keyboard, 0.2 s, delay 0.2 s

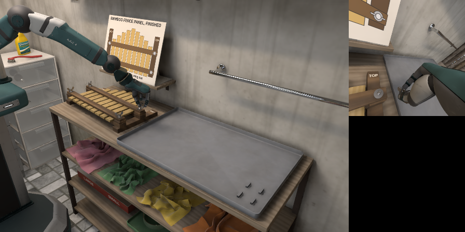R -145 535 1154, 1 99 14, 100 -1 -3, 4, tips 15 33 124, 16 58 126, 7 45 63. Base. Camera 650, 0 46 89, 100 0 0

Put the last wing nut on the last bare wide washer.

> a4 f7 w8 q1 x4
